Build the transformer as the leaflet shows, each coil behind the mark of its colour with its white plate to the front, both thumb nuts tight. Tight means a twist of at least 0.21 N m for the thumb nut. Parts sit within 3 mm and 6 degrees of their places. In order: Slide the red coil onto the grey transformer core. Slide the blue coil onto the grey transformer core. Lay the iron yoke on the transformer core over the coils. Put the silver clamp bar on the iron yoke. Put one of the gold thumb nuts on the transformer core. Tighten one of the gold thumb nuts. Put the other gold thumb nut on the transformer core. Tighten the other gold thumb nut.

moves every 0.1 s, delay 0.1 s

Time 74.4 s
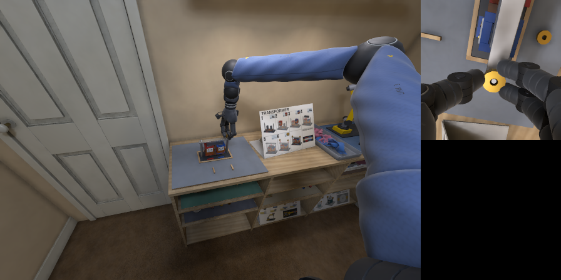C537 R526621421500600500479500598014t500482675i515516677m485521677e615517363

R499498499500530500500
R500498499500511500500
R500498499500502500500
hold
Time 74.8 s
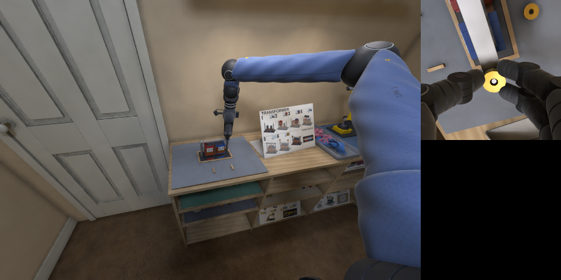C537 R525621421500600500515500599014t500482675i515516677m485521677e615518364

Rt500517493i500489496m500485494
R500497499500499500500t500507498i500496499m500494498e499496499
R500497499500497500500t500499500i500501500m500501500e497491498
R500497498500493500500t500498500i500502500m500502500e496488498
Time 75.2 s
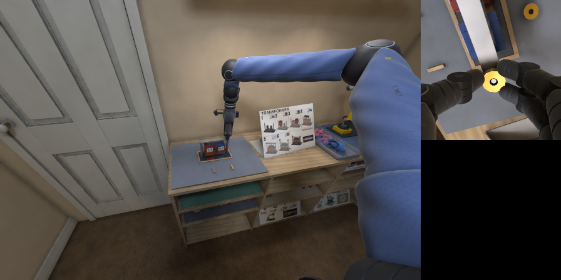C537 R525620421500600500514500599015t500481676i515517677m485521677e615517363

R500496498500487500500t500497499i500503499m500503500
R500496498500474500500t500497500i500503500m500504500
R500497498500460500500t500497500
R500498499500453500500t500498500i500502500m500502500
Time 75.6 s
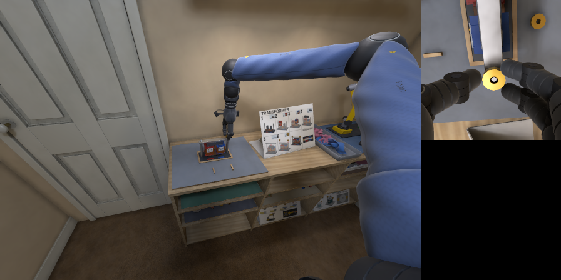C537 R526620421500600500475500597023t500477676i515521677m485525678e614513362

R500498499500452500500i500501500m500499500
R501498499500453500500t500499500i500503500e498493498
R501498499500453500500t500498500m500499500
R500498499500452500500t500498501i500503501
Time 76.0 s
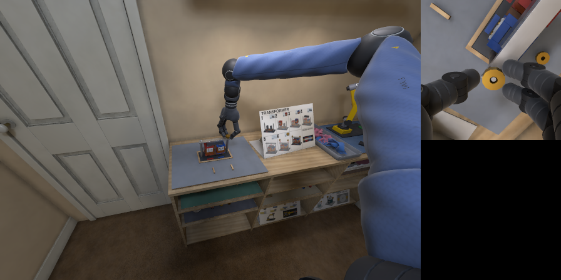C537 R526619421500600499417500556026t500475676i515523677m485525678e614510361

R501499500500452500500t500498501e496492498
R501499500501452500500m500501501
R500498500501453500500t500499500i500501500
R500498500500453499500m500501500e494491499
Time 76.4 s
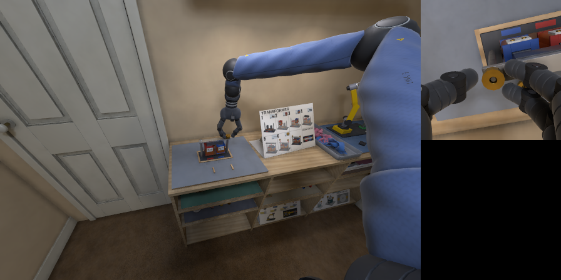C537 R527619421500600500400500496029t500473677i515525678m485525678e613506360

R499498501500452500500
R498498500500452500500e493490499
R499499500500453500500
R498498500500453500500e492490499
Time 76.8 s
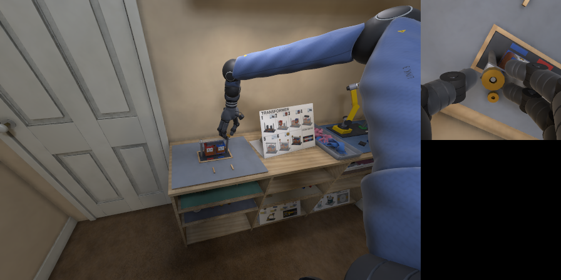C537 R527620422500600499428500430030t500473676i515525678m485526678e610502359

R499499500500452500500
R498498500501452500500
R498498500501453500500e491489498
R498498499500452500500
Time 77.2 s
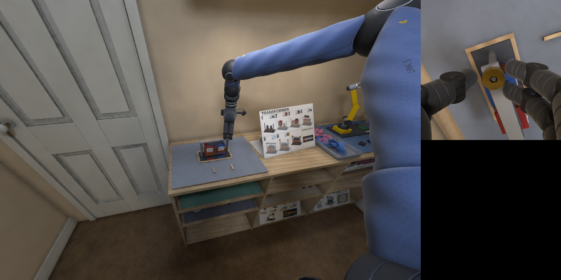C537 R526620423500600500493500400030t500473676i515525678m485526678e607497358

R497498499500451500500
R497498499500451500500e490488497
R498498498500450500500
R498498498500449500500
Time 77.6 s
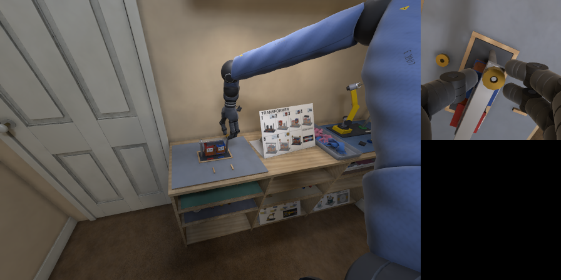C537 R526620423500600499562499422030t500473676i515525678m485526678e603491356

R497498498500451500500e489488497
R498499498500451500500
R498498498500450500500e488487496
R499498497500450501500
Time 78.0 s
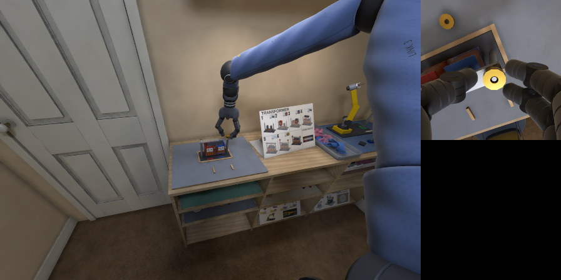C537 R525620422501600499599499486030t500473676i515525678m485526678e598484354

R499498497500451501500
R499500497500451500500
R499501497500462500500e494498501
R499499498500481500500
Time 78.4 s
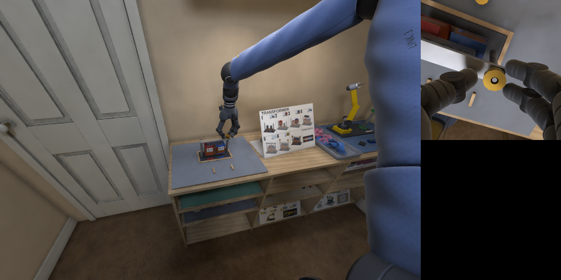C536 R525620422501600499583500556030t500473676i515525678m485526678e593479352

R500499499
hold
hold
R501498497501501500500t500507500i500493500m500493500e506507503
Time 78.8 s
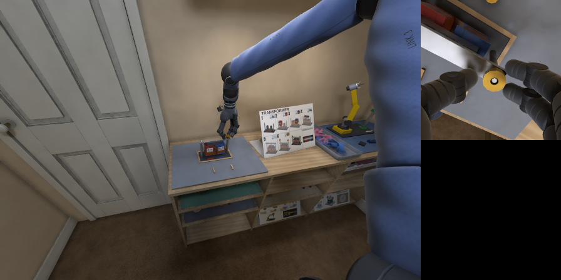C537 R525620422500600499577500563030t500473676i515525678m485526678e593478352

R502498496501502500500t500512500i500488500m500489500e511510503
R502499497500503500500t500512500m500489500e510512505
R499499498500507500500t500500499i500499499m500500499e510517508
R498500499500523500500t500507495i500493495m500497497e521533514
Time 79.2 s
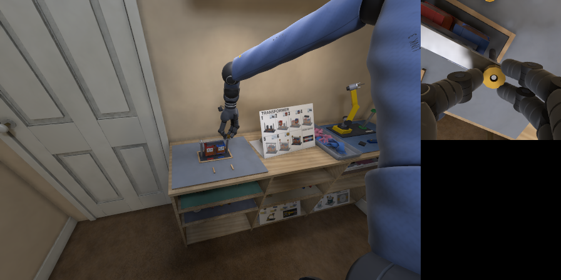C537 R526620421500600500581500559017t500480678i515521680m485519679e598483353

R498500499500541500500t500516491i500485493m500490494e522537514
R498499499500549500500t500520490i500482492m500485493
R498498499500550500500t500521491i500482494m500485495
R498498500500549500500
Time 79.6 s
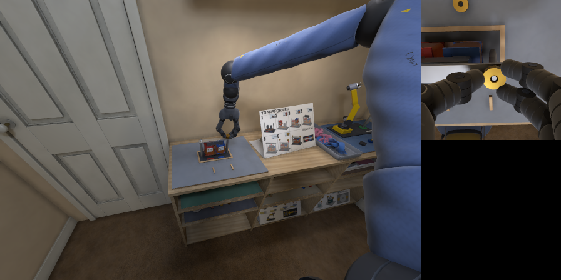C537 R525620421500600500600500505015t500481675i515520677m485518676e604492356

R498498500500550500500m500487496e504515507
R498498500500549500500i500481493
R499498500500549500500
R499498500500550500500e504514505
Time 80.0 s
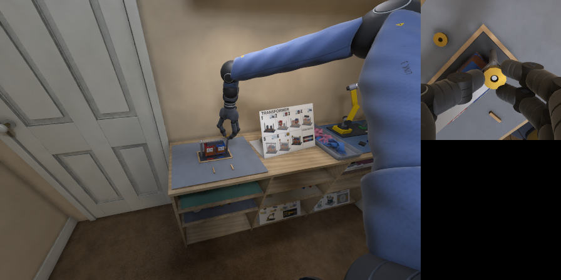C537 R525621422500600500576500435014t500482675i515520678m485517677e607498359

R499498500500550500500
R499498500500550500500
R499498500500550500500e504514505
R500498500500549500500
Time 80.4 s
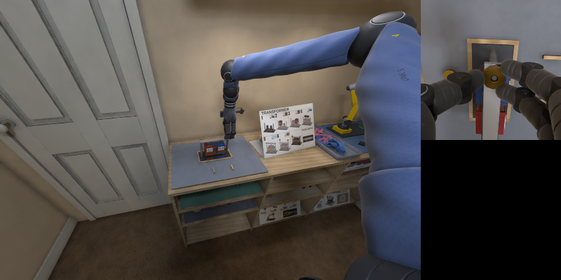C537 R525621423500600500511499401014t500481675i515520678m485517677e609504361

R500498499500549500500
R500498499501549500500e504513503
R500498499501548500500
R499498499500547500500
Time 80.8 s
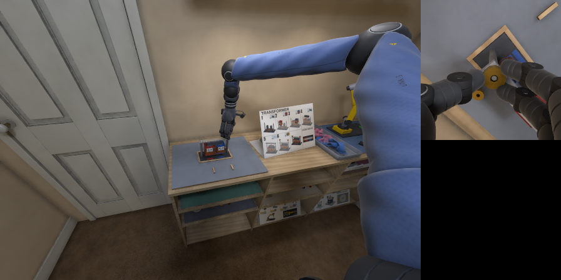C537 R526620423500600500442500419014t500481675i515520678m485517677e612509362

R500498499500545500500e501506502
R499498499500538500500e496492499
R499498500501529500500e494485497
R499498501501519500500t500520491i500485494m500483494e494487497
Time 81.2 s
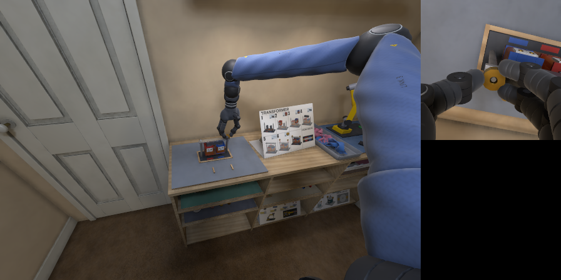C536 R526621422500600499406500467015t500481675i515518677m485519677e612510362

R499498500500512500500
R499498500500509500500m500486494e499499500
R499498500500509500500
R499498498500498500500
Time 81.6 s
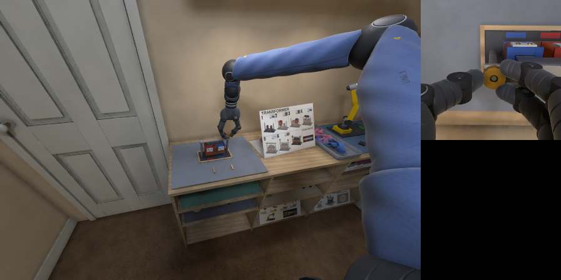C537 R527620422500600499401500484014t500481675i515519678m485517677e611506361

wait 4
Rt500512495i500489496m500492497
Rt500502499i500498499m500499499
Rt500499500i500501500m500501500
R500498499t500498500i500502500m500502500
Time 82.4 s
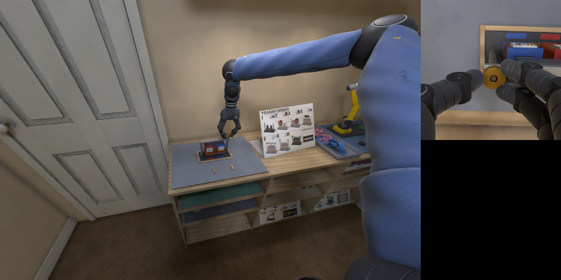C537 R527620422500600499402500481016t500480676i515520678m485518677e611505360

Rt500497500i500503500m500503500
Rt500494500i500506500m500507500
Rt500490501i500510500m500512501
R499498499m500512501
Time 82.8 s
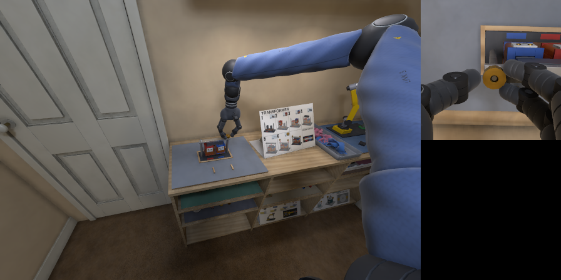C537 R527620422500600499402500481025t500475676i515525678m485523677e611505360

Ri500505500m500507501
Ri500501500m500502500
hold
Rm500499500
R499494499500499500500
R499484498500498500500
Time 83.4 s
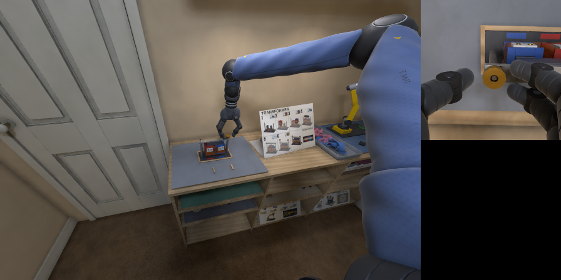C537 R527620422500600499402500481040t500469677i515531678m485531678e611505360

R498476499501493500500
R495472502501479500500
R491472506501467500500
R486474511501460499500e479481499
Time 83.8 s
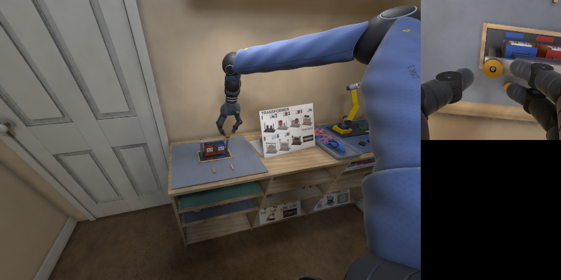C537 R526612423500600500406500466039t500469677i515531678m485531678e610501359

R484480513500457499500e472482502
R481487515500457499500e470486505
R480496517500456500500e470491507
R482506515500456500500e472497508
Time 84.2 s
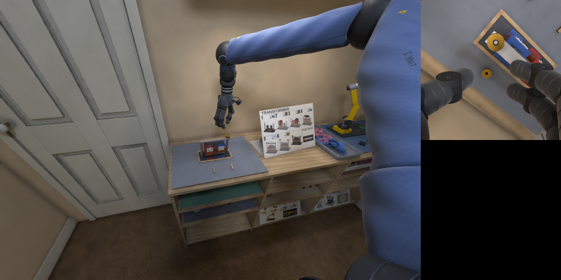C537 R519603429500600500444500417039t500469677i515531678m485531678e600492359

R485513513501456500500e475500508
R488517510501457500500e479502507
R489519508501456500500e481503507
R491522506501456500500e482504507
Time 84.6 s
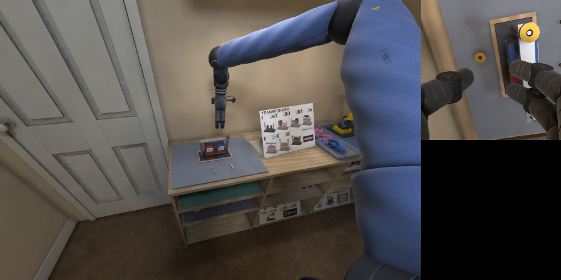C537 R513608435500600500507500400039t500469677i515531678m485531678e589490361

R492523505501457500500e487510509
R493523504501458500500e493517511
R494523504501459500500
R495523503500458500500e492514509
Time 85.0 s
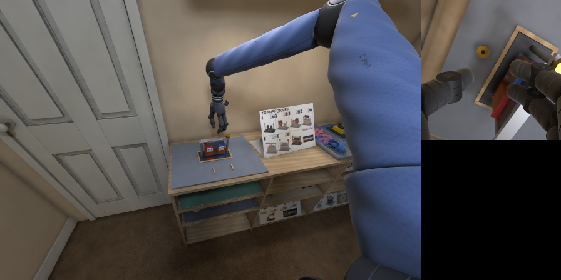C537 R509620439501600500572500431039t500469677i515531678m485531678e582494365

R495523502500459500500e495518510
R496525502500458500500
R497527502501459500500e493516509
R496526502501461500500e501527512
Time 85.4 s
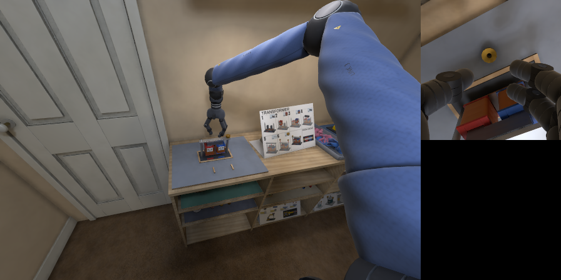C537 R508630440501600500598499479039t500469677i515531678m485531678e579498367

R497525501500464500500e507536514
R498520501500472500500e507533512
R499514500500481500500e505524508
R499506499501490500500e502514505
